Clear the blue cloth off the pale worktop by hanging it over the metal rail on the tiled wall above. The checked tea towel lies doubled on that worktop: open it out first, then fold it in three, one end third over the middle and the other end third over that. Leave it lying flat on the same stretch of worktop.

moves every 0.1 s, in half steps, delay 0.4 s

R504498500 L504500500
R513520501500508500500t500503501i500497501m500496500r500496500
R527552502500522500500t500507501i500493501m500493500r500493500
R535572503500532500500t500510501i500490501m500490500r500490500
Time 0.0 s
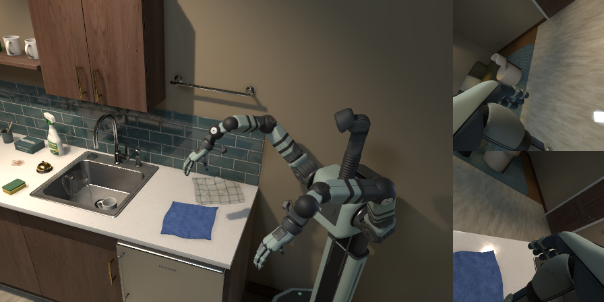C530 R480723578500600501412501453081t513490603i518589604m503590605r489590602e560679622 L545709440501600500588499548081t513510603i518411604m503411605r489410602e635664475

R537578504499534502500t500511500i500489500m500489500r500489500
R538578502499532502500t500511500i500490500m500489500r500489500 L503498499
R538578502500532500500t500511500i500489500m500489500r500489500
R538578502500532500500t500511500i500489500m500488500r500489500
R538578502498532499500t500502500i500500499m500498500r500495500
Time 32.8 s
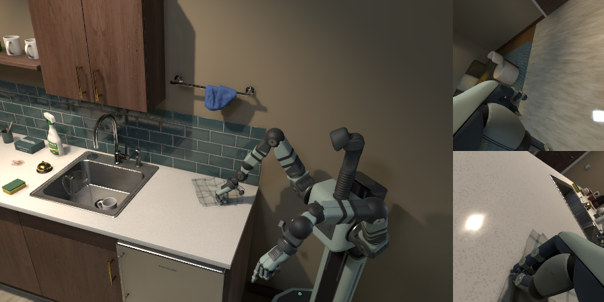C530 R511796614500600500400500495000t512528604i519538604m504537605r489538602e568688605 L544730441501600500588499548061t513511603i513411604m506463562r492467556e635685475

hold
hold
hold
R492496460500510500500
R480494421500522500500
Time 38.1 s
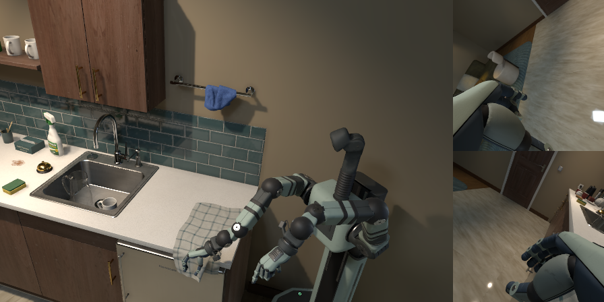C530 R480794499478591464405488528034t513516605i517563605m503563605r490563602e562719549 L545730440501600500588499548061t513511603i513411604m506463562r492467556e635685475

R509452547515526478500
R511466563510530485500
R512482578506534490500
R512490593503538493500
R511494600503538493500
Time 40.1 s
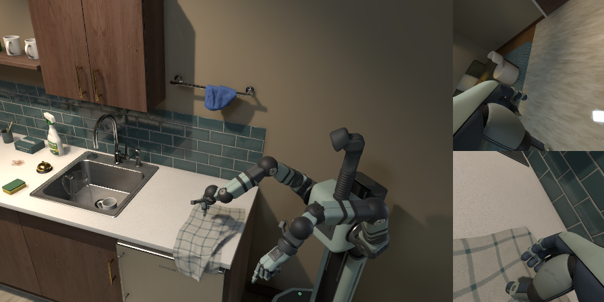C530 R490779580497600497488502599034t513516605i517563605m503563605r490563602e558704569 L545730440501600500588499548061t513511603i513411604m506463562r492467556e635685475

R523532572500528500500
R515518543500516500500
hold
R503498499
hold
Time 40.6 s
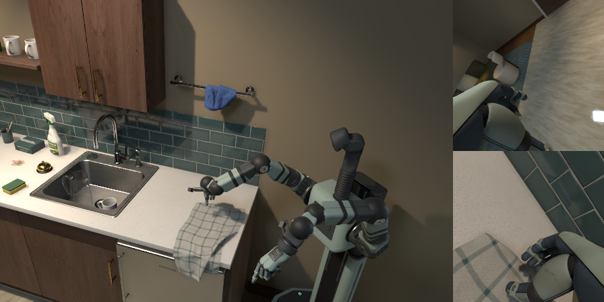C530 R495784605501600500522500598034t513516605i517563605m503563605r490563602e551708579 L545730440501600500588499548061t513511603i513411604m506463562r492467556e635685475

hold
hold
R504498500
hold
hold
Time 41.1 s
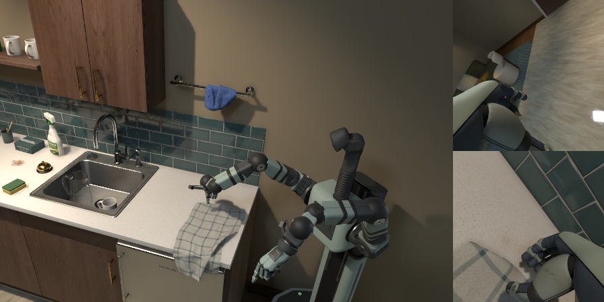C530 R496787610501600500529500596034t513516605i517563605m503563605r490563602e550709582 L545730440501600500588499548061t513511603i513411604m506463562r492467556e635685475

R503498499
R505510498501500503500
R508530497
R509536499
R504532500
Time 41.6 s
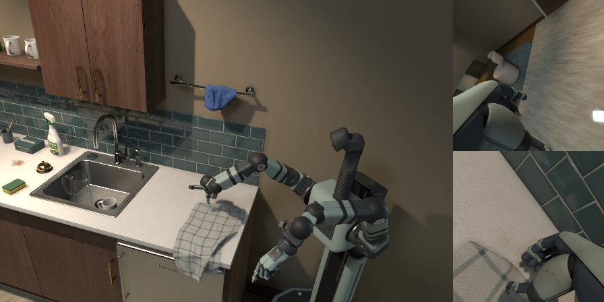C530 R496787610501600500529500596034t513516605i517563605m503563605r490563602e550709582 L545730440501600500588499548061t513511603i513411604m506463562r492467556e635685475

R503526499
R503518499
R504512502
R504508502
hold
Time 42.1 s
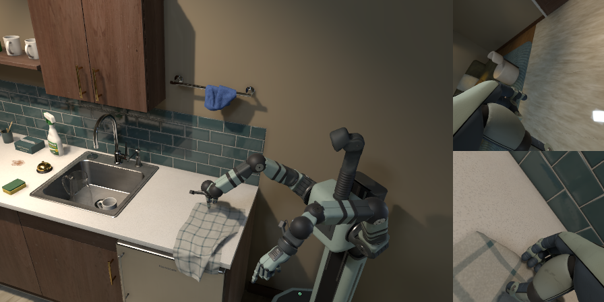C530 R497794610500600501529500596034t513516605i517563605m503563605r490563602e548711584 L545730440501600500588499548061t513511603i513411604m506463562r492467556e635685475

Rm500500501
Rt499500500
Ri500500501
hold
Rm500501501
Rt499501500i500499500m500500501
R502506501498500499500t500504500i500496500m500497500r500496500
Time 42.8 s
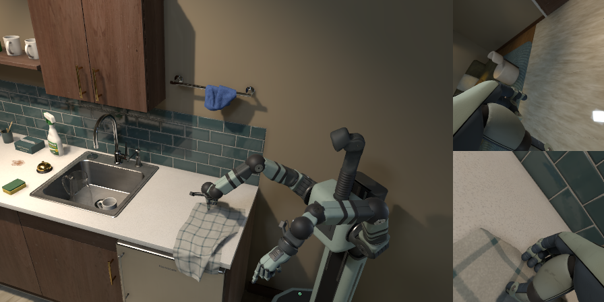C530 R497796610499600501529500596034t513516605i517562605m503562605r490563602e547712584 L545730440501600500588499548061t513511603i513411604m506463562r492467556e635685474

Rt500505500i500494500m500495500r500495500
Rt500505500m500495500
Rt500505500i500493500m500495500r500495500
Rt500505500i500493500m500495500r500495500
Rt500505500i500493500m500495500r500495500
Rt500505500i500492499m500495500r500495500
Rt500505500i500492499m500495500r500495500
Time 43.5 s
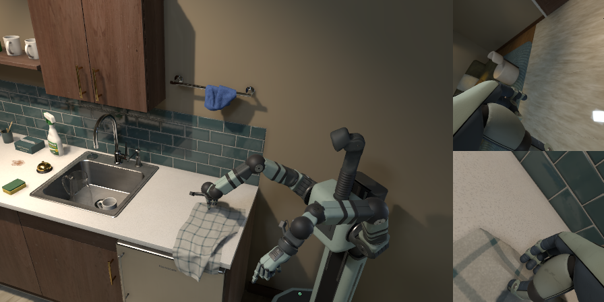C530 R497796610499600501529499596026t512520605i517558606m503558605r490559602e547712584 L545730440501600500588499548061t513511603i513411604m506463562r492467556e635685475

Rt500506500i500493500m500495500r500495500
Rt500506500i500495500m500495500r500495500
Rt500506500i500495500m500495500r500495500
Rt500506500i500494499m500495500r500495500
Rt500507499i500494499m500495500r500495500
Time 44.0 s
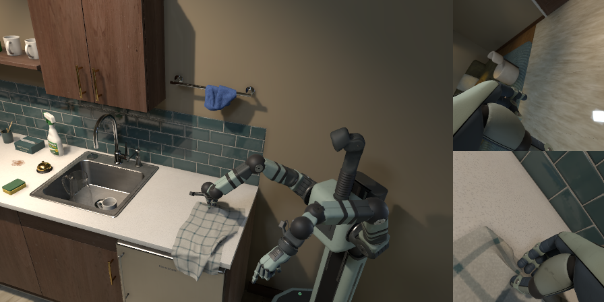C530 R497796610499600501529500596011t512526605i517548605m503550605r490551602e547712584 L545730440501600500588499548061t513511603i513411604m506463562r492467556e635685475

Rt500508499i500494498m500495500r500495500
Rt500503499m500495500r500495500
R504508502t501505499i500497499m500499500r500495500
Rt501513496i499494498m500497498
Rt502520493i499492496m501496497
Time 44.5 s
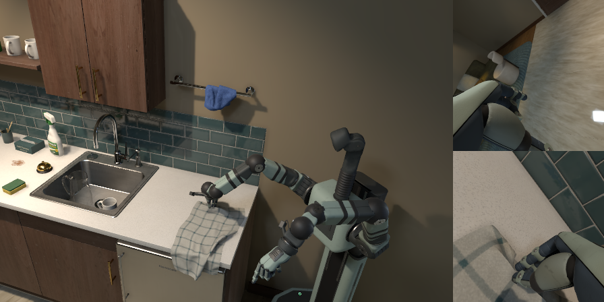C530 R497796609499600500529500596000t512531605i518543606m503543605r490544602e547712584 L545730440501600500588499548061t513511603i513411604m506463562r492467556e635685475

Rt503524491i498489495m501495497
hold
hold
Ri496492496
R504496506
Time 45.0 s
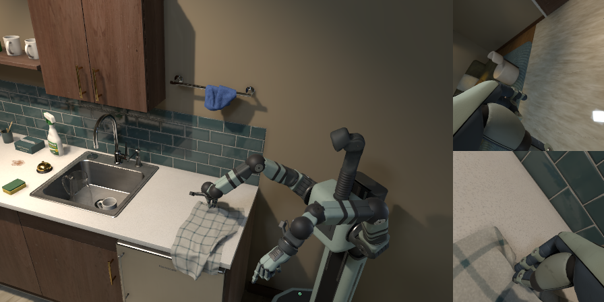C530 R497796609499600500529500596000t512532605i518540605m504542605r490538602e547712584 L545730440501600500588499548061t513511603i513411604m506463562r492467556e635685475

R506478511
R507462516
R509454515498500499500
R512452513
R509450515
R507464509
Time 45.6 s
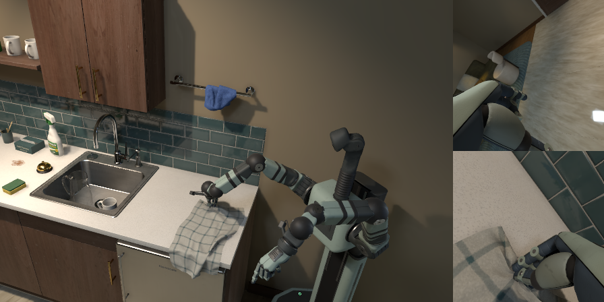C530 R497794610500600500529500596000t512534605i521538604m504543606r490538602e548711585 L544730440501600500588499548061t513511603i513411604m506463562r492467556e635685475

R505484504
hold
hold
hold
hold
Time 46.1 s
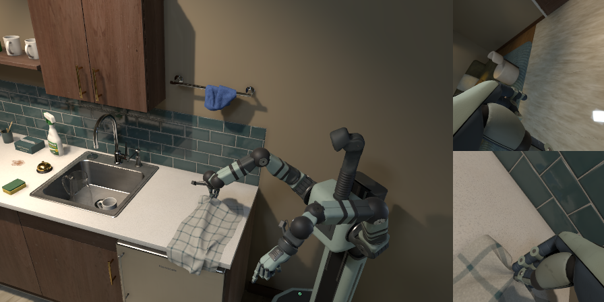C530 R499782614500600499529501596000t512534605i521538604m504543606r490538602e552704586 L545730440501600500588499548061t513511603i513411604m506463562r492467556e635685475

hold
hold
hold
hold
hold
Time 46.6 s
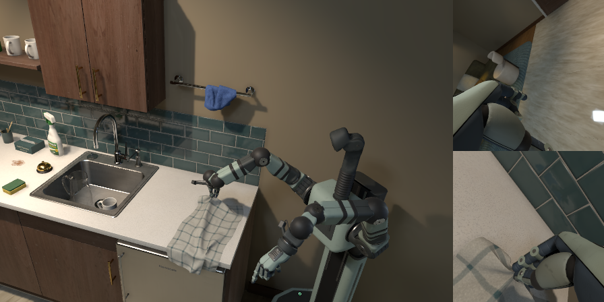C530 R499782614500600499529501596000t512534605i521538604m504543606r490538602e552704586 L545730440501600500588499548061t513511603i513411604m506463562r492467556e635685475

R500518494502500501500
R497536486
R495540476
R495536470
R495534465
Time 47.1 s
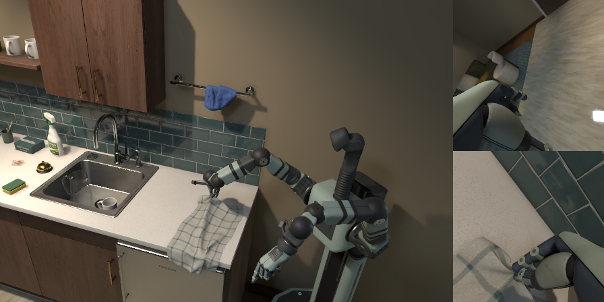C530 R499783614500600499529501596000t512534605i521538604m504543606r490538602e552704586 L545730440501600500588499548061t513511603i513411604m506463562r492467556e635685475

R495530470
R499518482
R500506494
R503500499
hold
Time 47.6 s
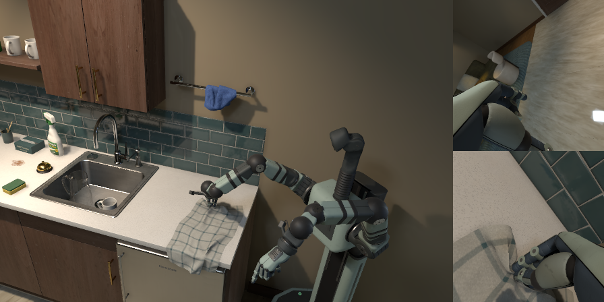C530 R497793606500600500529500596000t512534605i521539604m504543606r490538602e548711582 L545730440501600500588499548061t513511603i513411604m506463562r492467556e635685475

hold
R510492528514500497500
R517486554527500492500
R519486564532500491500
R521488565532500491500
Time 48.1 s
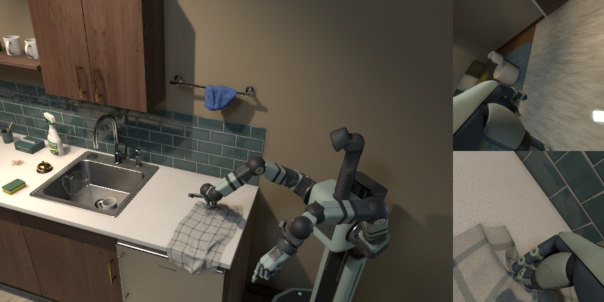C530 R496795605500600500529500596000t512534605i521539604m504543606r490538602e547713581 L545730440501600500588499548061t513511603i513411604m506463562r492467556e635685475

R523492570530500490500
R522496574526500493500
R523500576525500493500
R523504576525500493500
R521506571521500496500
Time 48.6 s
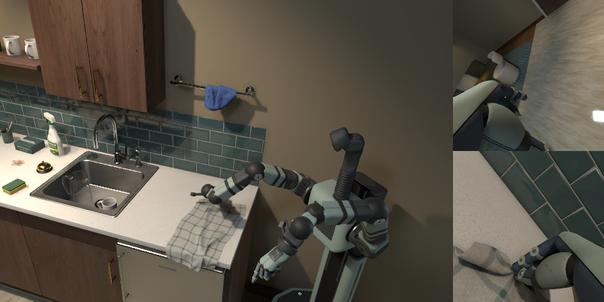C530 R501792620508597525528474593000t512534605i521539604m504543606r490538602e547717576 L545730440501600500588499548061t513511603i513411604m506463562r492467556e635685475

R519508566517500496500
R519510560514500497500
R518512552512500498500
R511506532507498499500
hold
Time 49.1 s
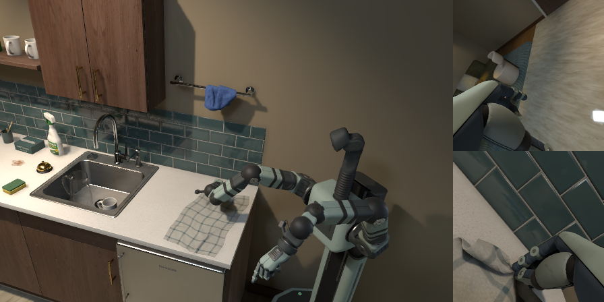C530 R506793641514588545525453585000t512534605i521539604m504543606r490538602e544723579 L545730440501600500588499548061t513511603i513411604m506463562r492467556e635685475

R503498499500500500500
hold
hold
R503490499485500505500
R504482502473500508500
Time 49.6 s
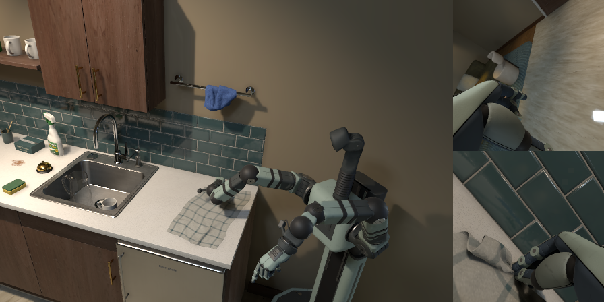C530 R509795651515585551524447581000t512534605i521539604m504543606r490538602e541726583 L545730440501600500588499548061t513511603i513411604m506463562r492467556e635685475

R506478502468502509500
R504478502468502511500
R502480501468500511500
R502480501468500509500
R504480500468500509500
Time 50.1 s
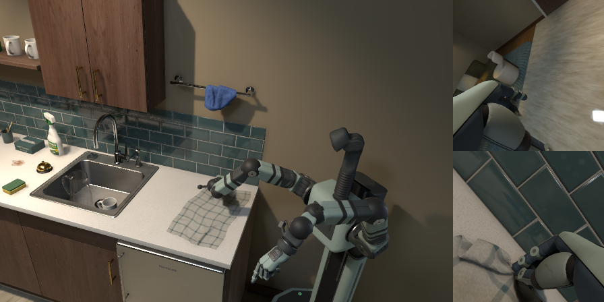C530 R509793650512591539526459587000t512534605i521539604m504543606r490538602e543719587 L545730440501600500588499548061t513511603i513411604m506463562r492467556e635685475

R504480500468500511500m500493497
R503480499468500511500
R503480499468500509500
R502480501468500509500
R502482501470500510500
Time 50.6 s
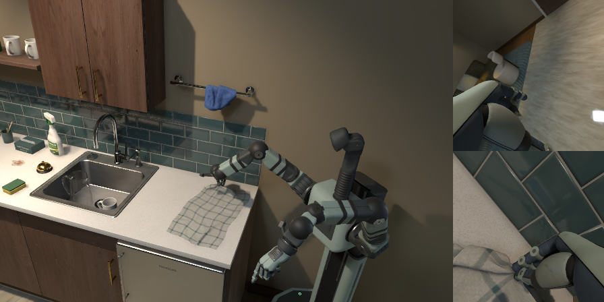C530 R509788649503600509529490595000t512534605i521539604m504543606r490538602e551704601 L545730440501600500588499548061t513511603i513411604m506463562r492467556e635685475

R503490499483500506500
R503496497495500502500
hold
hold
hold
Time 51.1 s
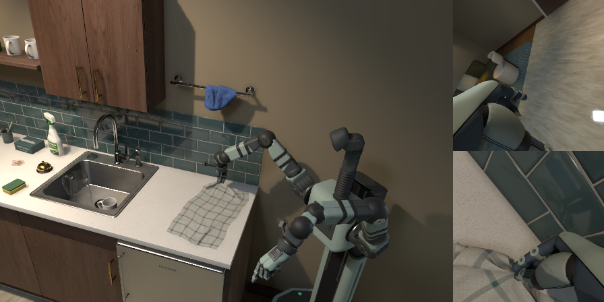C530 R509784649494598480528520594000t512535605i521539604m504543606r490538602e561697617 L545730440501600500588499548061t513511603i513411604m506463562r492467556e635685475

R504498502
hold
hold
hold
hold
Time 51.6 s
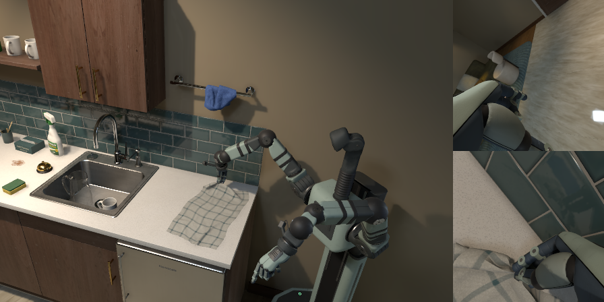C530 R508784648494598480528521594000t512535605i521539604m504543606r490538602e562696618 L545730440501600500588499548061t513511603i513411604m506463562r492467556e635685474

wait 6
R503512503512500496500
R505526509525500493500
R506532507526500493500
R504534506524500495500
R505534509514500497500
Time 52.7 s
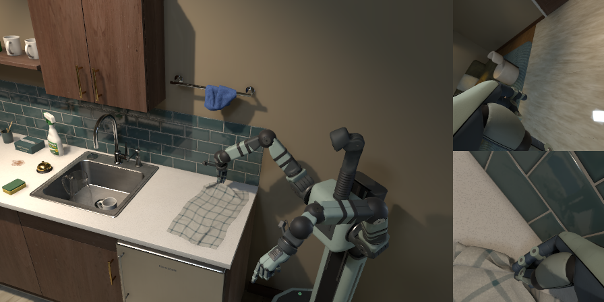C530 R509784649494598481528520594000t512535605i521539604m504543606r490538602e562696618 L545730440501600500588499548061t513511603i513411604m506463562r492467556e635685475

R505532509
R507520505
R504506502500500500500
hold
hold
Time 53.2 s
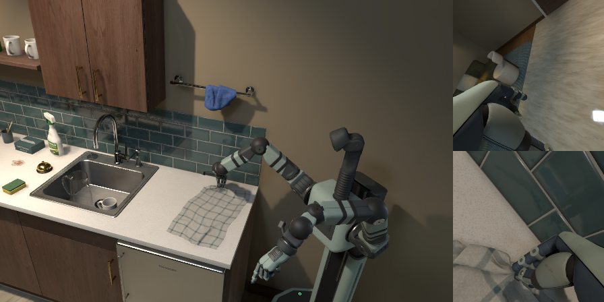C530 R509794652500600500529500596000t512535605i521539604m504543606r490538602e554703610 L544730440501600500588499548061t513511603i513411604m506463562r492467556e635685475

R504500502
R504500506t502512495i496496498m500499498r499505501
R505500509t501494499i497511502m499512500r498519502
R505500509t501479500i498524502m500520500r499524501
R505498509t502474500i498529501m500522500r500522500
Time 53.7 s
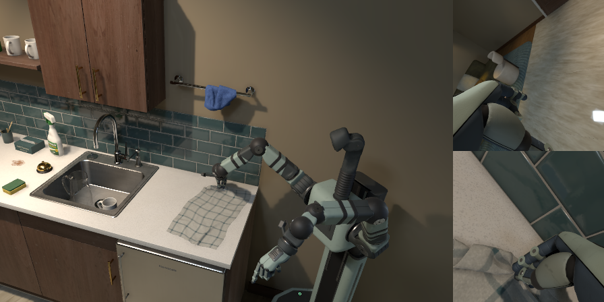C530 R510796652500600500529500596000t512535605i521539604m504543606r490538602e553704611 L545730440501600500588499548061t513511603i513411604m506463562r492467556e635685475

R505498509i498525498m500516499r501511498
R505500509t500490500i497519497m500508499r501508498
R505500509t500497500i497512497r501505499
R505498509i499506499
R506496507i501497501
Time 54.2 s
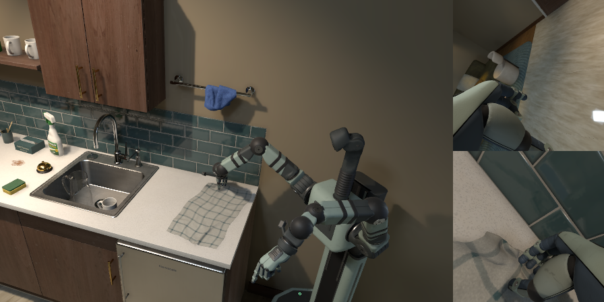C530 R510796654500600500529500596025t512520605i519556606m503560606r488560604e553704612 L545730440501600500588499548061t513511603i513411604m506463562r492467556e635685475

Ri502493502
R502494501
R495474496
R487450488
R476444475i500499500
